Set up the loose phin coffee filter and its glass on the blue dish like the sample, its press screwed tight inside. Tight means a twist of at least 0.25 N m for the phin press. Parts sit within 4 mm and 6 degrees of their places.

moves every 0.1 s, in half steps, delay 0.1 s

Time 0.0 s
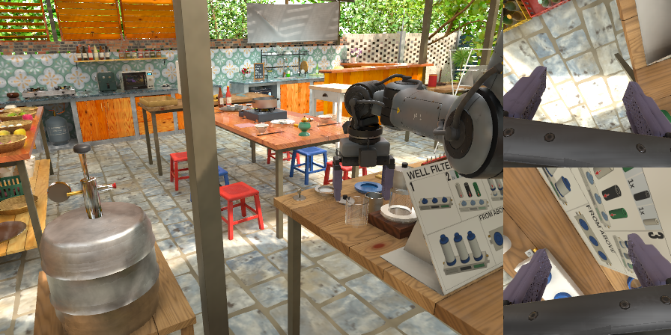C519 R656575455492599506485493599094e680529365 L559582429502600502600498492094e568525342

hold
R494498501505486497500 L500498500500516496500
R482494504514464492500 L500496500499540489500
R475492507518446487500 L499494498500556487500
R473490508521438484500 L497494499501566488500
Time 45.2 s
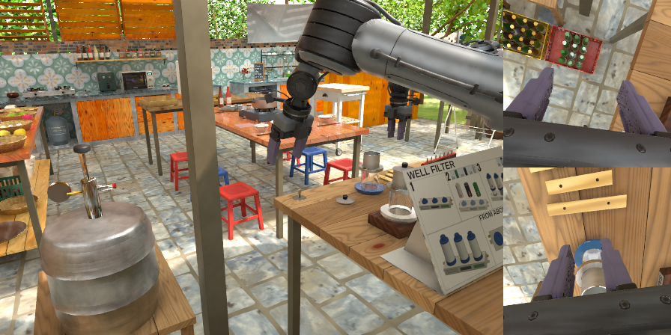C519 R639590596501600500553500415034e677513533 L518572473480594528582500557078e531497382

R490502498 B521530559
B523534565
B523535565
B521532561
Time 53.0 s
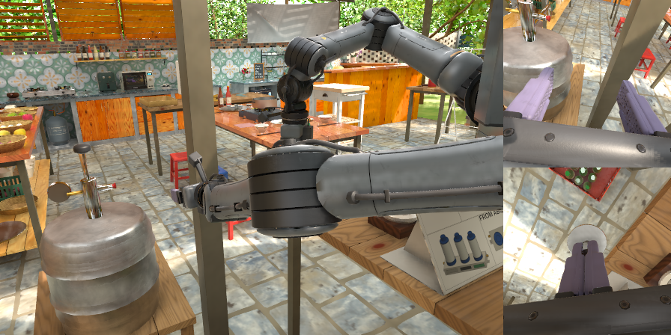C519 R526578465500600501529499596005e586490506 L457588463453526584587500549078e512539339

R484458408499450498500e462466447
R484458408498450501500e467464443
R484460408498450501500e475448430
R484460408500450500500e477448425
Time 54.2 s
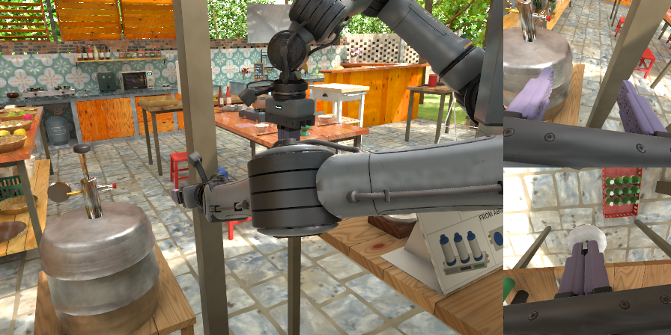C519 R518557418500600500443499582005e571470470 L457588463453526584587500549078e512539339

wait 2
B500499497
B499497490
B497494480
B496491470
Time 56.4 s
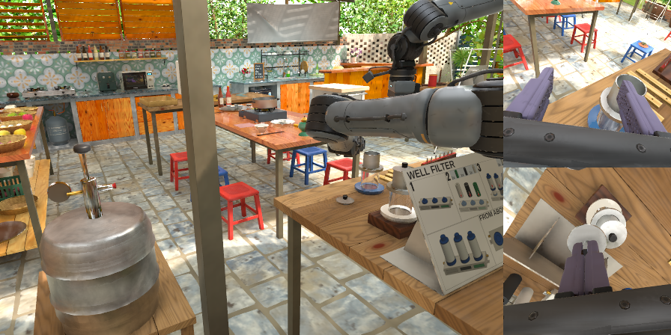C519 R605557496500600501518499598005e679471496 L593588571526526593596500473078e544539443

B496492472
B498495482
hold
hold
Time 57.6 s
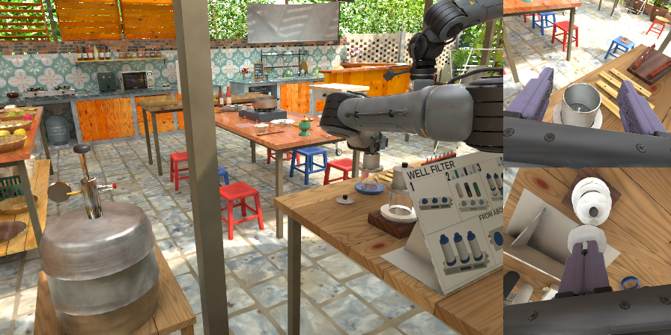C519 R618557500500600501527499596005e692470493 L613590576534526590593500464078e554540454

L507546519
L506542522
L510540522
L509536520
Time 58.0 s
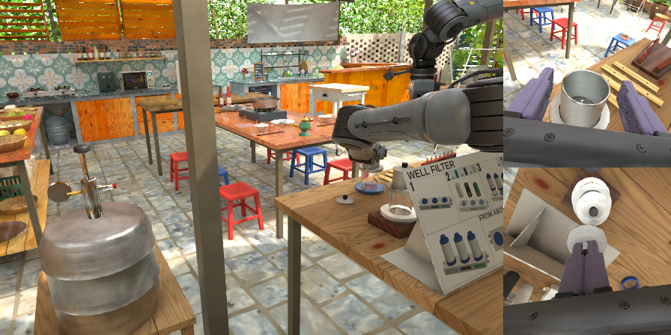C519 R618557500500600501527499596005e692470493 L615600580535526590593500463078e562548456

L508530516
L503518512
hold
hold
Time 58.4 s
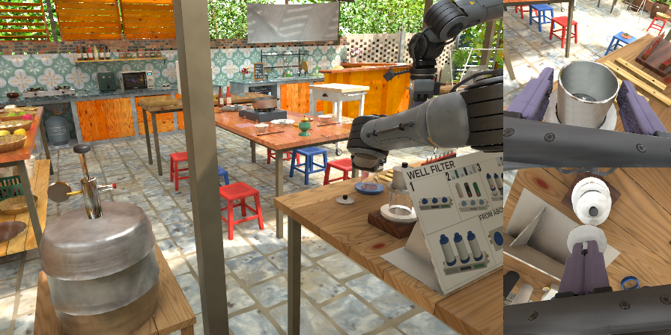C519 R618557500500600501527499596005e692470493 L617606584535526590593500463078e571554457

L499498498500500500476
hold
L500500500
hold
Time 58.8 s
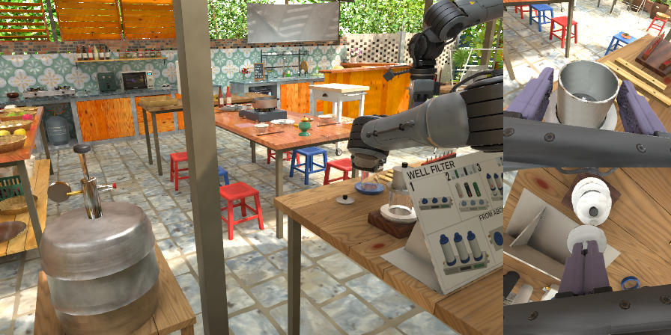C519 R618557500500600501527499596005e692470493 L617606584535526590593500463078e571554457

hold
hold
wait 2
L500498500
L500488500500500500490
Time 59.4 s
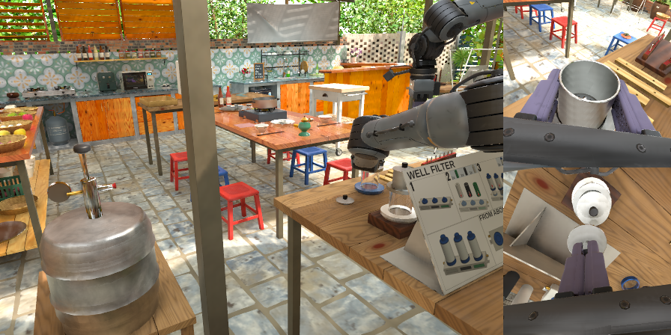C519 R618557500500600501527499596005e692470493 L617606584535526590593500463060e571554457

L498474501
L499456503
L501448502
L500456500
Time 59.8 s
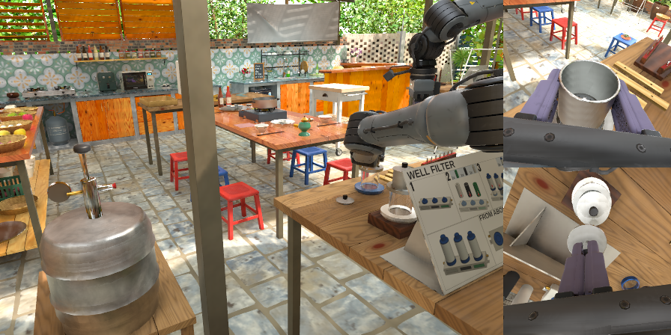C519 R618557500500600501527499596005e692470493 L616601584535526590593500464060e568550457

L499472498
L502486499
hold
hold
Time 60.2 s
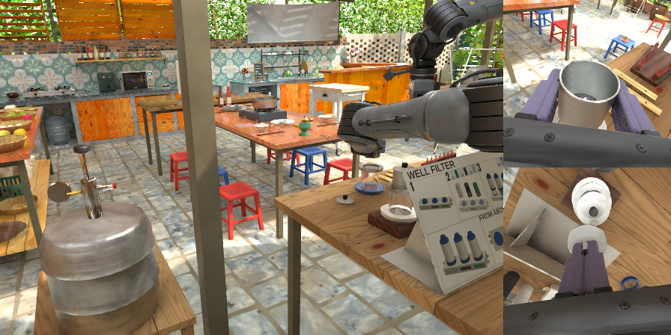C519 R618557500500600501527499596005e692470493 L616594584535526590593500464060e565546457

hold
L499494474500510500500
R499500503 L497488446500522500500
R495504518 L494482424500534500500
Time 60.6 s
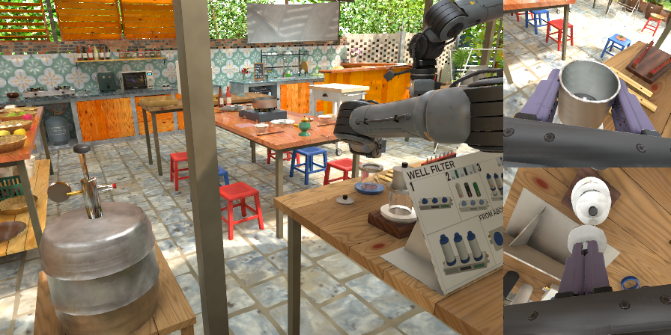C519 R618557500500600501527499596005e692470493 L617593580540526588591500459060e562545456

R496508539 L495478408500542500500e422456465
R493512561 L498476400500546500500e428456463
R489514578 L497476398500546500500
R488514585500500500500 L496476396500546500500
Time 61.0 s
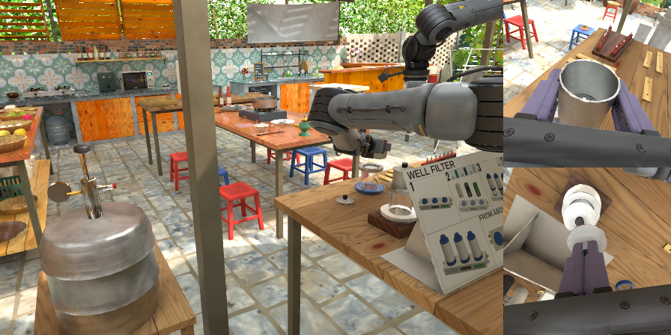C519 R617559510500600500527500596005e690472494 L616588560564526572575500433060e545536449

R486514585 L495476399500544500500
R487522583 L495480417500536500500
R487526577 L496486438499528498500
R490526560 L500494467499516498500
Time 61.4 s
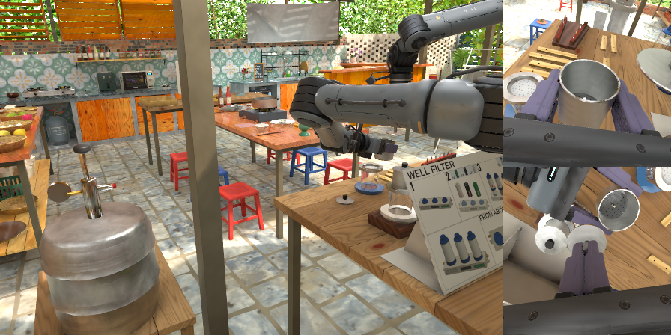C519 R614563529500600500527500596005e682477495 L614583540582526551553500415060e534530440

R492522541 L501498488
R497512521
hold
hold
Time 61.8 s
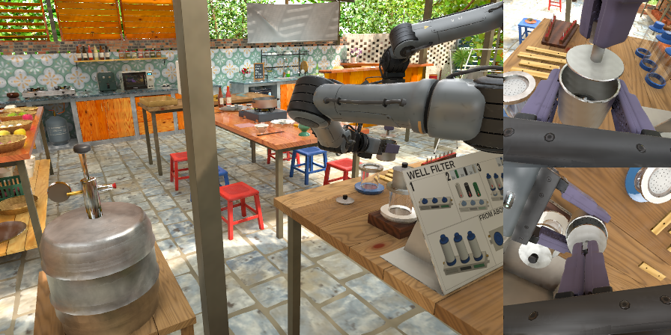C519 R612567536500600500527500596005e677482496 L615583538584526547549500413060e533529439

hold
R498512501
R497526499
R499536498
R500536500
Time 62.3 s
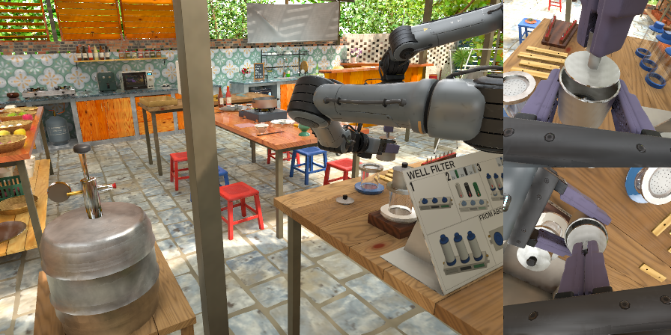C519 R612570536500600500527500596005e676483497 L615583538584526547549500413060e533529439

R500536500
R499536498
R499530498
R500522500
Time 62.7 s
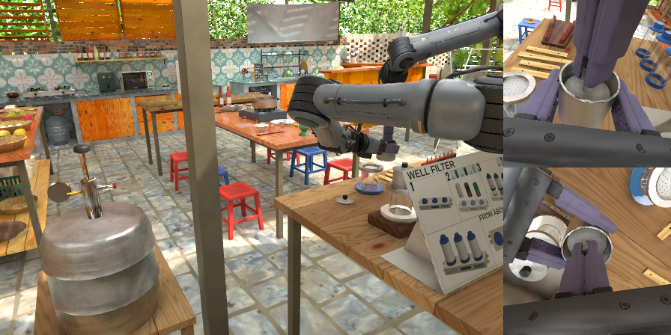C519 R612578536500600500527500596005e676487500 L615583538584526547549500413060e533529439

R501514502
R500510500
hold
hold
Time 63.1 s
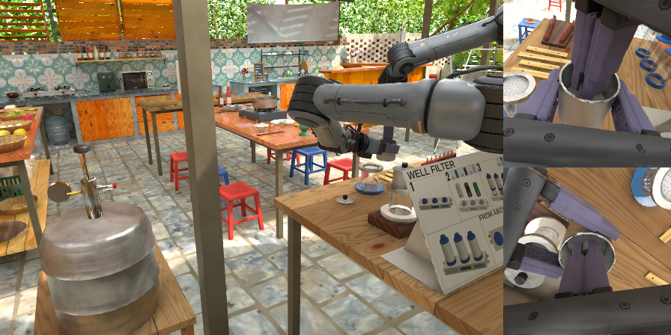C519 R612582536500600500527500596005e676489501 L615583538584526547549500413060e533529439

R500502500 L501496502
hold
R500502500498508501500
R500502500498550501500
R500504500499596498500
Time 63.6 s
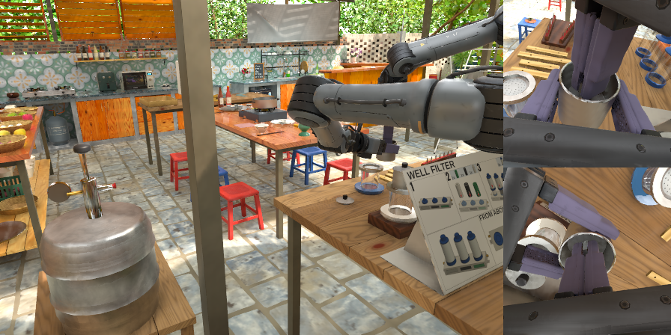C519 R612582536500600500534500594005e676490501 L615583538584526547549500413060e533529439

R499504498499614498500 L500498500
R499504498500618500500
R500504500500618500500e504518509
R501504502500618500500e499508503
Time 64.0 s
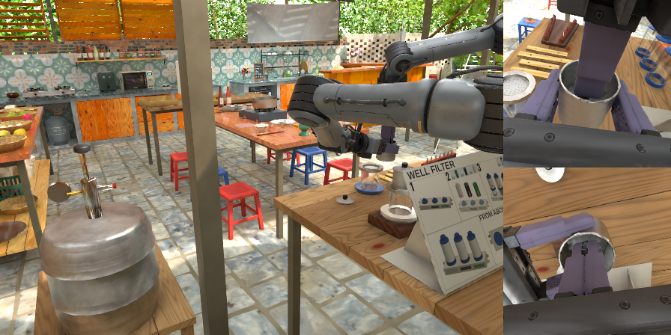C519 R612582536500600500593500536005e677495504 L614583538584526547549500413060e533529439

R500502500500618500500e499506503
R500504500500620500500e498502501
R500504500498620501500e498500501
R501504502500618500500e499506503
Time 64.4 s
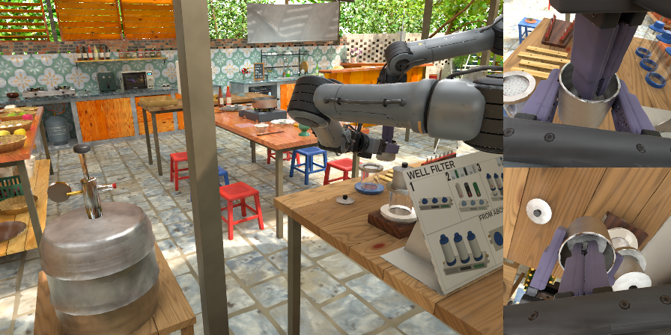C519 R612582536500600500586500449005e677496504 L615583538584526547549500413060e533529439

R501504502500618500500e496504502
R501504502500618500500e500500500
R502504499500620500500e501502502
R502504499500612500514e501502502
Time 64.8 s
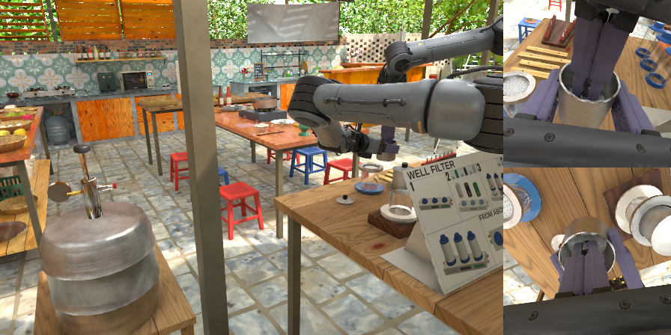C519 R612582536500600500515500401005e677496504 L615583538584526547549500413060e533529439

R500504500498570501513 L500498500500500500500
hold
R501504502500504500500
hold
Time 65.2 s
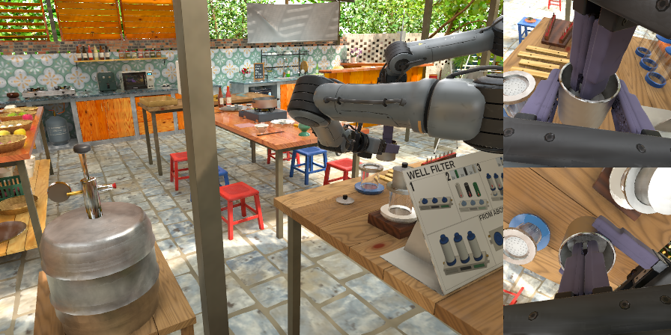C519 R612582536500600500473500404006e678497505 L615583538584526547549500413060e533529439

hold
R500496500500492500500
R500480500500450500500
R499468498500406500500e497458479
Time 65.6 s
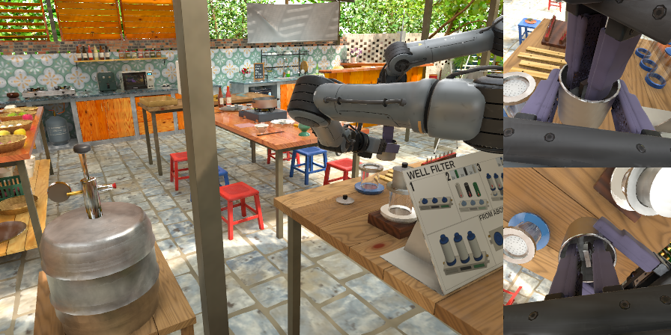C519 R612581536500600500480500402018e678497505 L615583538584526547549500413060e533529439

R500476500500388500500e494456477
R502492499500384500500e493466481
R502498499500382500500e494472483
R500500500500384500500
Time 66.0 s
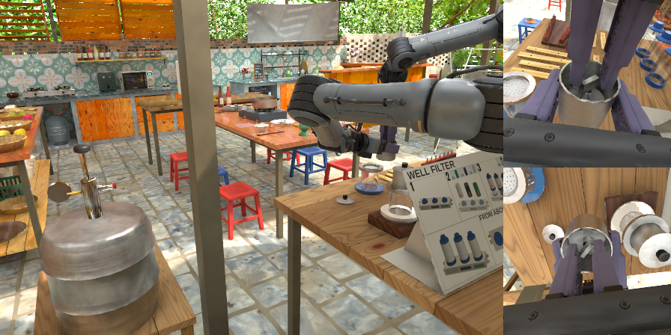C519 R612577536500600500561499421018e676488500 L615583538584526547549500413060e533529439

R498500501501384502500
R500500500501384502500e498486490
R500500500500382500500e498496496 L500500500
R500500500500382500500e499500498
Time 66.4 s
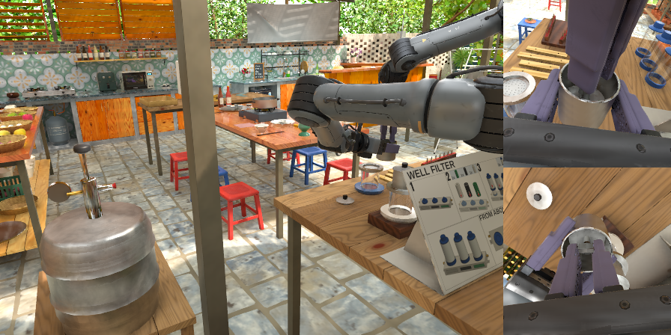C519 R612577536500600500600500498018e675484497 L615583538584526547549500413060e533529439

R500500500500384500500e502500499
R500502500500384500500e502504504
R500516500500382500500e506522517
R500530500500390500482e507538525
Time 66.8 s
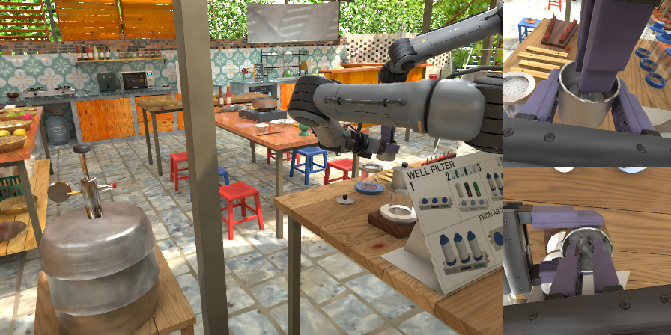C519 R612578536500600500564500577018e675484497 L615583538584526547549500413060e533529439

R500524500498432501500e506528517
Re503510505
hold
hold
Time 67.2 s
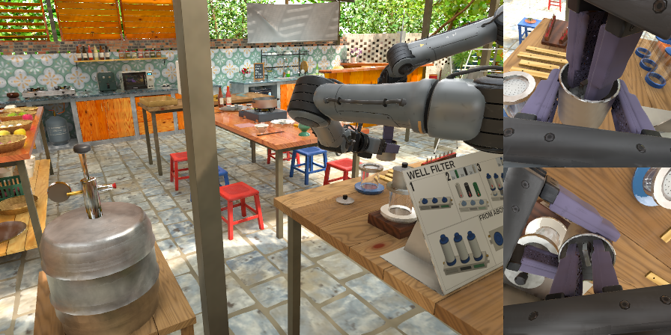C519 R612582536500600499528501596009e676490501 L615583538584526547549500413060e533529439

hold
R500500500500508500500
R500502500500548500500
R500502500500594500500
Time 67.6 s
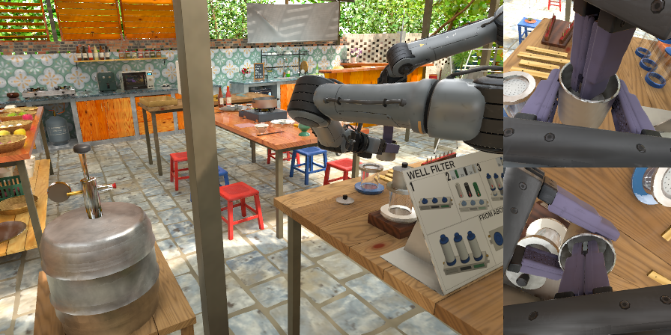C519 R612582536500600499535501594005e676490501 L615583538584526547549500413060e533529439

R500502500500614500500
R500502500499616498500
R500502500499616498500e502518508
R500502500500618500500e500508504
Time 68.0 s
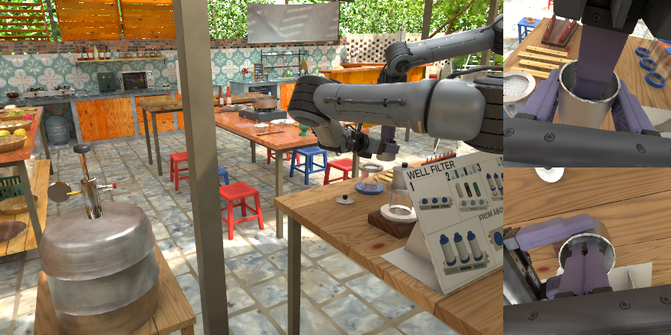C519 R612582536500600499594500535005e677496504 L615583538584526547549500413060e533529439

R500502500500616500500e501502502
R502502499499616498500e499498498
R500502500499618498500e497502499
R500502500500618500500e501502502
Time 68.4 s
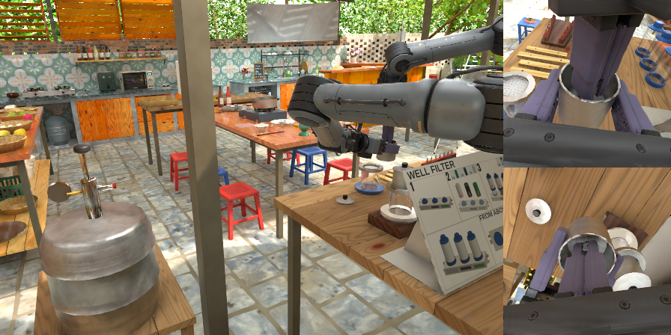C519 R612582536500600499586500449005e678496505 L615583538584526547549500413060e533529439

R500502500500618500500e500498500
R500502500499618498500e497500499
R500502500499616498500e498504501
R500502500499608498514e499500498
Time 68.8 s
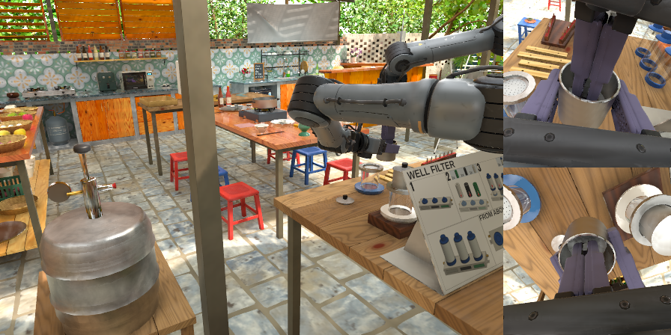C519 R612582536500600500514500401005e678496505 L615583538584526547549500413060e533529439

R500502500500568500513
R502502499500524500500
hold
R500502500
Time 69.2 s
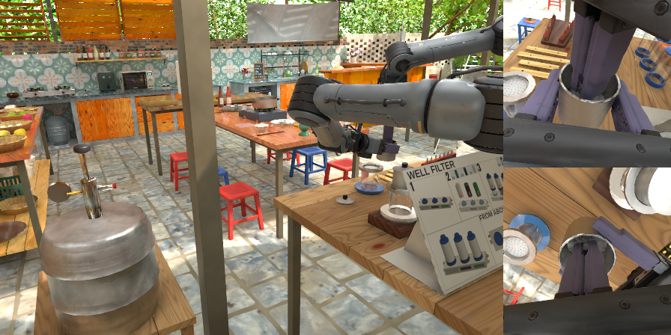C519 R612582536500600500472500404009e678496505 L615583538584526547549500413060e533529439

hold
hold
hold
R500480500500450500500e496472486
R500466500500400500500e494454477
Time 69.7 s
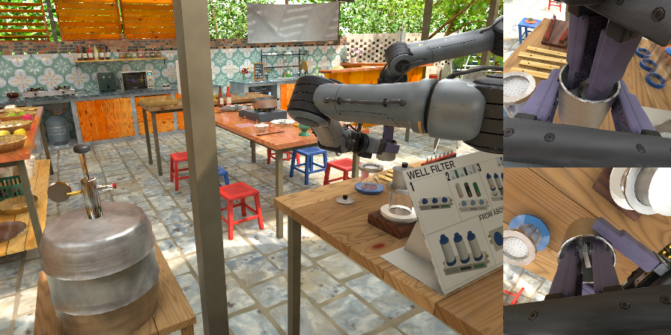C519 R612582536500600500473500404018e678497505 L615583538584526547549500413060e533529439

R498474501500384500500e494458477
R500492500500384500500e493470481
R500498500500384500500e493472481
R500500500501384502500
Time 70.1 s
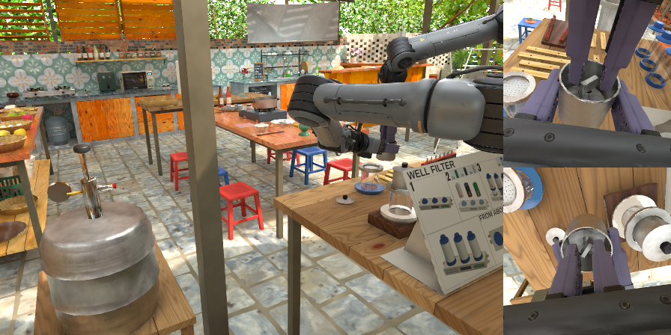C519 R612577536500600499552499414018e676488500 L615583538584526547549500413060e533529439

R500500500501384502500
R500500500500382500500e497492493
R500500500500382500500e500502500
R500500500500384500500e500500500
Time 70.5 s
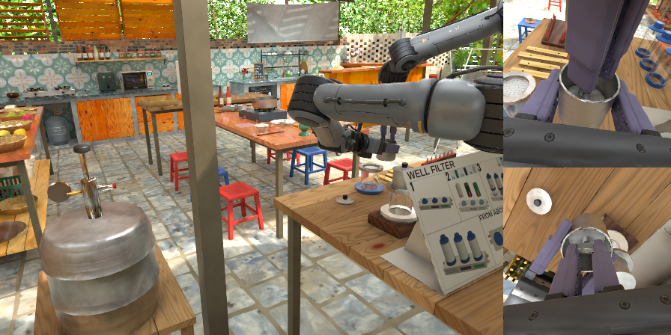C519 R612577536500600500599500488018e675484497 L615583538584526547549500413060e533529439

R500500500501384502500e500498500
R500504500501384502500e502502504
R500518500500384500500e504520514
R500530500500390500482e504536522
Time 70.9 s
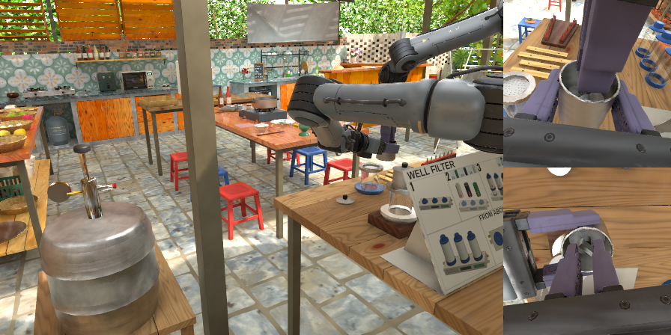C519 R612578536500600500572500569018e675484497 L615583538584526547549500413060e533529439

R500522500500432500500e503528516
R500506500500478500500
hold
hold
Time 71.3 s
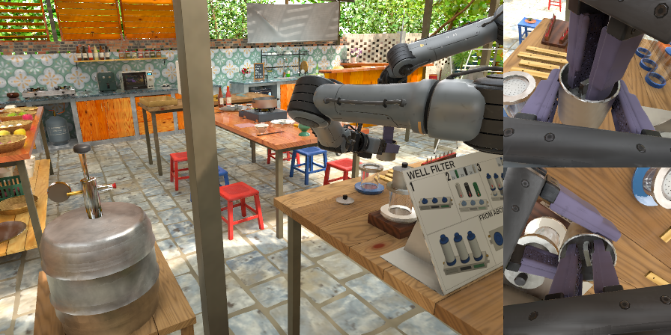C519 R612582536500600500527500596017e676489500 L615583538584526547549500413060e533529439

hold
R500500500500508500500
R500500500500550500500
R500502500500594500500
